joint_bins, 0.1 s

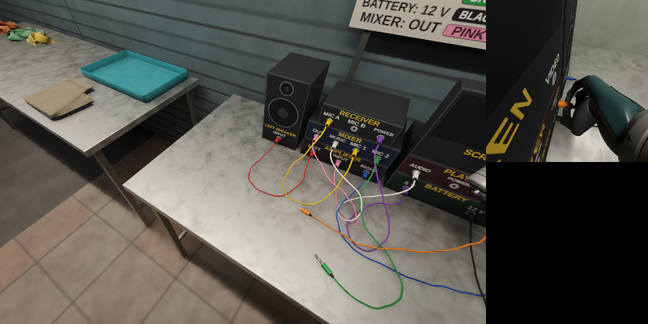R joints 75 84 -102 75 -134 70 -26, 406 -727 107, 39 -34 -86, -67 -74 -1, 2, tips 16 34 107, 20 56 109, 7 45 62, -10 43 56, -22 42 51. Torso joints 711. Base. Camera 130 -10 651, 67 -3 -74, -5 -100 0

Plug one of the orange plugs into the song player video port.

128 127 128 126 129 128 127 0 128 129 128 128 128 128 128 128 128 128 128 128 128 128 128 128 128 128 128
